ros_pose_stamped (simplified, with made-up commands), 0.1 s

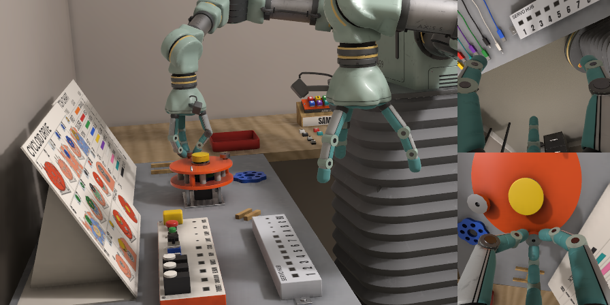R 551 -126 105, 1 0 -100, 93 -36 1, 19, tips 0 -18 146, 15 9 145, -15 9 145. L 378 509 209, 0 0 -100, 0 -100 0, 142, tips 0 82 147, 71 -41 147, -71 -41 147. Base. Camera 781 1525 494, -19 -95 -23, -98 21 -6
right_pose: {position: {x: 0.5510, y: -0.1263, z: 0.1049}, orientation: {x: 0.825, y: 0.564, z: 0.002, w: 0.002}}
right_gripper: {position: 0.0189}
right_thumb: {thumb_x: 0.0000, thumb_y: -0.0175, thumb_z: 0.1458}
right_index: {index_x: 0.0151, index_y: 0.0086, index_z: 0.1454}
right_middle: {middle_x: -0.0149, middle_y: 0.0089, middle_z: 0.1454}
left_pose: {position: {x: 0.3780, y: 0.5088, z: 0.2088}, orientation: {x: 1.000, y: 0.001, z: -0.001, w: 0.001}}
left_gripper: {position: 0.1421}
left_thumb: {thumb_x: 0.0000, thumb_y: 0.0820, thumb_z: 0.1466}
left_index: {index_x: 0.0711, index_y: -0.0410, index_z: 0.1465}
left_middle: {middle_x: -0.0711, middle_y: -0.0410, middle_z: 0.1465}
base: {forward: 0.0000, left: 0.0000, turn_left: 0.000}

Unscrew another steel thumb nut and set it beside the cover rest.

right_pose: {position: {x: 0.5514, y: -0.1266, z: 0.1037}, orientation: {x: 0.604, y: 0.797, z: 0.002, w: 0.002}}
right_gripper: {position: 0.0044}
right_thumb: {thumb_x: 0.0000, thumb_y: -0.0101, thumb_z: 0.1427}
right_index: {index_x: 0.0052, index_y: 0.0030, index_z: 0.1405}
right_middle: {middle_x: -0.0042, middle_y: 0.0027, middle_z: 0.1397}
left_pose: {position: {x: 0.3784, y: 0.5090, z: 0.2086}, orientation: {x: 1.000, y: 0.001, z: -0.001, w: 0.000}}
base: {forward: 0.0002, left: 0.0001, turn_left: 0.000}
